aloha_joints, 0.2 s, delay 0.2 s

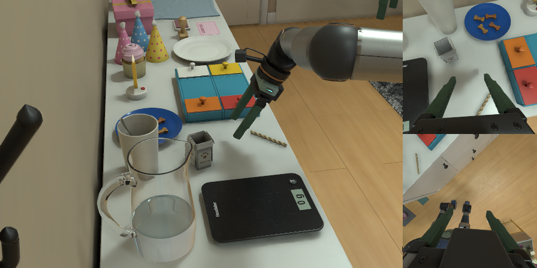R joints 104 40 -81 109 -74 103 -109, 388 -151 273, 0 0 -100, 0 -100 0, 80. L joints 92 28 -113 84 64 -73 -76, 573 221 69, 38 31 -88, 63 -78 0, 68. Torso joints 365. Camera 100 989 679, 49 -65 -58, -81 -59 -1
[1.604, 0.496, -1.974, 1.471, 1.113, -1.270, -1.326, 0.85, 1.808, 0.699, -1.416, 1.895, -1.294, 1.799, -1.899, 1.00, 0.365]

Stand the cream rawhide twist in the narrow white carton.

[1.593, 0.504, -1.904, 1.419, 1.290, -1.199, -1.669, 0.77, 1.808, 0.698, -1.416, 1.895, -1.294, 1.799, -1.898, 1.00, 0.365]
